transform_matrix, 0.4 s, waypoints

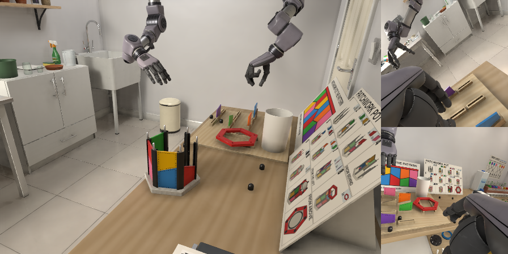R 349 12 182, -16 43 -89, 64 73 24, 96, tips 15 -12 123, 26 105 124, 5 106 125, -16 106 122, -40 102 103. L 222 406 187, 0 0 -100, 0 100 0, 18, tips 14 -30 124, 22 -64 126, 5 -63 125, -11 -40 66, -27 -38 59. Base. Camera 1316 554 426, -85 -35 -39, -39 92 2
right matrix: -0.755 0.635 -0.164 0.349 0.523 0.734 0.434 0.012 0.396 0.241 -0.886 0.182; gripper: 0.096; thumb: 0.015 -0.012 0.123; index: 0.026 0.105 0.124; middle: 0.005 0.106 0.125; ring: -0.016 0.106 0.122; little: -0.040 0.102 0.103
left matrix: -1.000 0.001 0.001 0.222 0.001 1.000 0.001 0.406 -0.001 0.001 -1.000 0.187; gripper: 0.018; thumb: 0.014 -0.030 0.124; index: 0.022 -0.064 0.126; middle: 0.005 -0.063 0.125; ring: -0.011 -0.040 0.066; little: -0.027 -0.038 0.059
base: 0.000 0.000 0.000

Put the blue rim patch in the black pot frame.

right matrix: -0.755 0.635 -0.165 0.349 0.523 0.734 0.434 0.012 0.396 0.242 -0.886 0.183
left matrix: -1.000 0.001 0.001 0.222 0.001 1.000 0.001 0.407 -0.001 0.001 -1.000 0.188; thumb: 0.015 -0.030 0.124
base: -0.046 0.002 0.000
